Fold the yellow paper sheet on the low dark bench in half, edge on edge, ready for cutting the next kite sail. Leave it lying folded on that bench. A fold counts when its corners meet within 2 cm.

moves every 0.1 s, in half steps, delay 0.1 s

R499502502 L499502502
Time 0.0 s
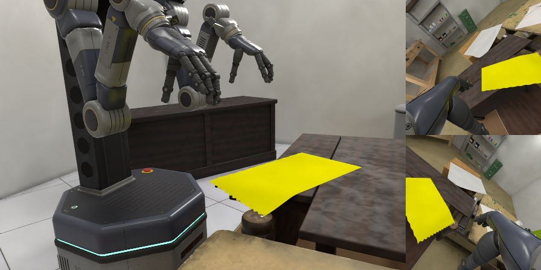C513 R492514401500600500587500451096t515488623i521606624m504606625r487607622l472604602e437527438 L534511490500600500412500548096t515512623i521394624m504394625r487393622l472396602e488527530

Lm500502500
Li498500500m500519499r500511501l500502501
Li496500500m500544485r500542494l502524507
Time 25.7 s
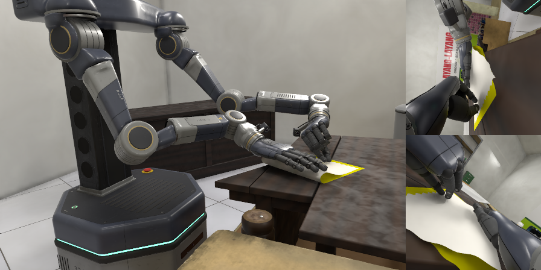C513 R554576438530590468561456434028t556604574i526639602m505653602r483644597l460623585e455544430 L581566455524567430579529554000t514461623i516443626m506456574r490460566l479461560e522533527

L503506495
Ri500499500 L503506495t501507502
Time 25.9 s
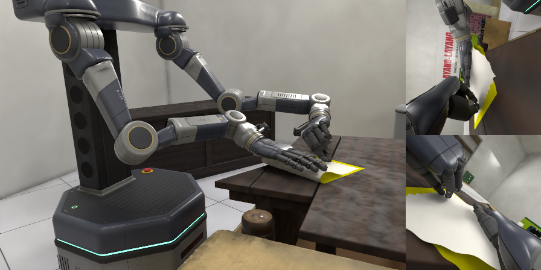C513 R554576438530590468561456434028t556604574i527641600m505653602r483644597l460623585e455543430 L582566455524567430579529554000t516459624i516443626m506456574r490460566l479461560e523533527

Ri500503496 Lt500508502
Lt500509502
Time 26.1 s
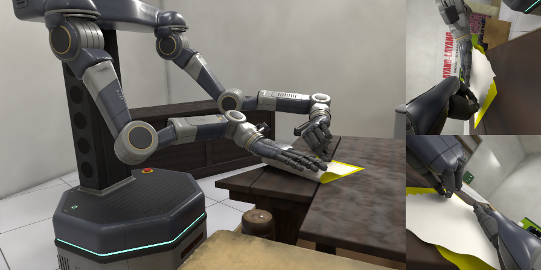C513 R554576438530590468561456434028t556604574i526639602m505653602r483644597l460623585e455543430 L582566454524567430579529554000t517459624i516443626m506456574r490460566l479461560e523533527

L500508496t499510502
Lt499511502
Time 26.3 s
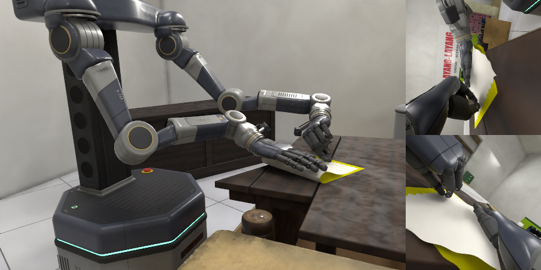C513 R554576438530590468561456434028t556604574i526641601m505653602r483644597l460623585e455543430 L582566454524567430579529554000t517459624i516443626m506456574r490460566l479461560e523533527

L500506496t498511503
Ri500499500 L499492497t498512503
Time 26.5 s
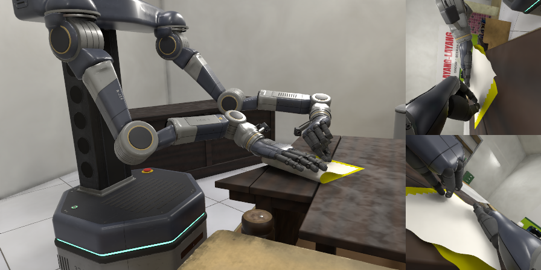C513 R554576438530590468561456434029t556604574i526641600m505653602r483644597l460623585e455543430 L582566454523567430579529554000t517460623i516443626m506456574r490460566l479461560e523533527

Ri500503496 L501476503t497516503i499497500
L505460512502500496500t497512501
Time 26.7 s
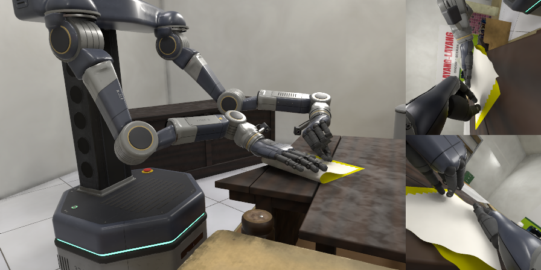C513 R554577438529590468561456434028t556604574i526639602m505653602r483644597l460623585e455544430 L582564454523568430579529554005t515470626i516443626m506456574r490460566l479461560e523533527

L509448522506500492500t499499499
R500506500 L516440535508500488500t500502498i499490500
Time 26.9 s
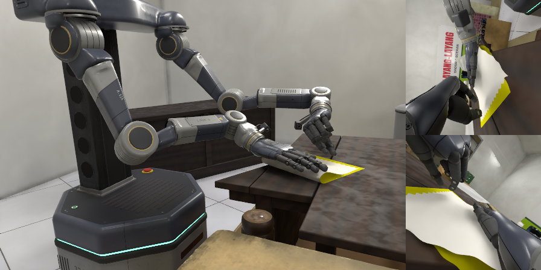C513 R554576438530590468561456434029t556604574i526641600m505653602r483644597l460623585e455544430 L584556458526569432580524555008t514472626i516441626m506456574r490460566l479461560e523533528

R504512502i500499500 L524434545510502485500t501496499i500497500
R506510505i501502497 L528430552513502482500t501506499i500490500
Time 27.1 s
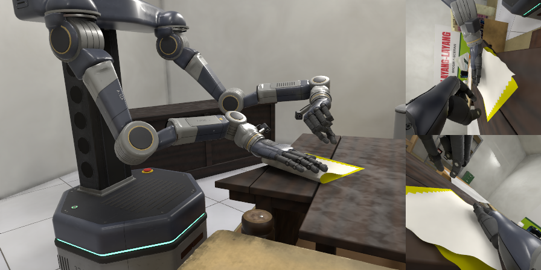C513 R555578438529590468562456434028t556604574i526640601m505653602r483644597l460623585e456543430 L586550462529569434581519556011t515472625i515436626m506456574r490460566l479461560e525532530

R508506506i501503496 L529426554513500482500t501501500i500497500
R505504503 L529426554513500482500t500510500i499489500
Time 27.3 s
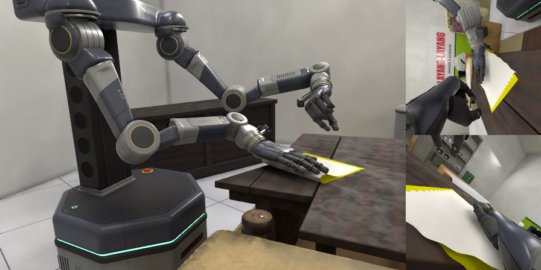C513 R556578439529590468561456434028t556604574i526640602m505653602r483644597l460623585e457543431 L590542468534570438582510556015t515474625i515432626m506456574r490460566l479461560e527529533

L526432551512500484500t500516500i500484500
L516460530507500490500t500520500i500480500
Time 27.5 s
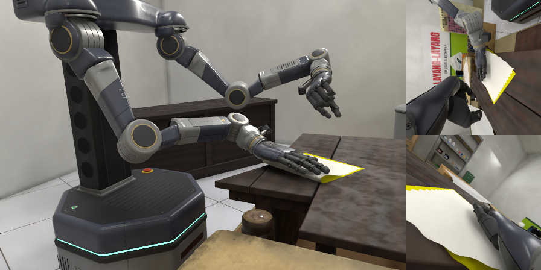C513 R556578439529590468561456434028t556604574i527640601m505653602r483644597l460623585e457543431 L593534474539571441582502557025t515481625i515425626m506456574r490460566l479461560e531525535

Ri500503496 L505488509
hold
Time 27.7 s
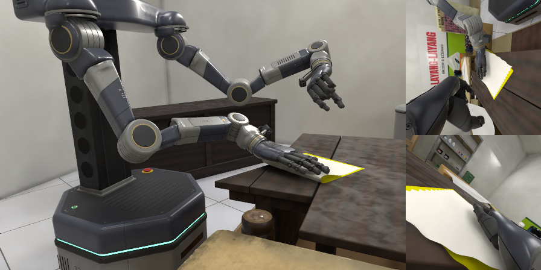C513 R556578439529590468561456434028t556604574i527640601m505653602r483644597l460623585e457543431 L594533476540571442582500557043t515493625i515413626m506456574r490460566l479461560e531525535

hold
hold
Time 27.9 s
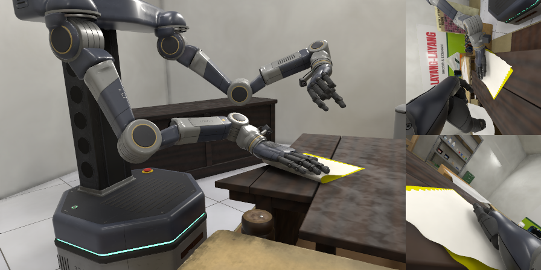C513 R556578439530590468561456434028t556604574i526641601m505653602r483644597l460623585e457543431 L594533476540571442582500557047t515496625i515411626m506456574r490460566l479461560e531524535

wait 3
L498500499501500498500
hold
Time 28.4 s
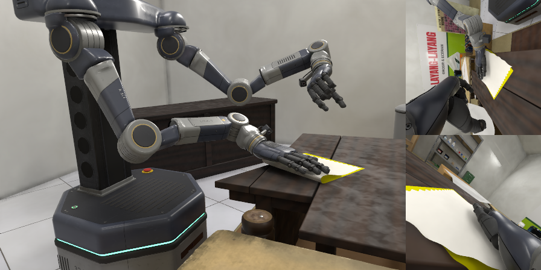C513 R556578439530590468561456434028t556604574i526641601m505653602r483644597l460623585e457543431 L594533476540571442582500557047t515496625i515411626m506456574r490460566l479461560e531525535

hold
R498512499
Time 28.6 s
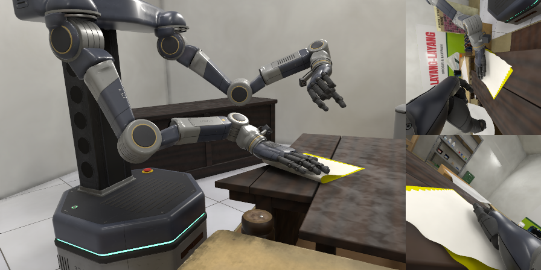C513 R556578439530590468561456434028t556604574i526641601m505653602r483644597l460623585e457543431 L594533476540571442582500557047t515496625i515411626m506456574r490460566l479461560e531525535

R498520499
hold
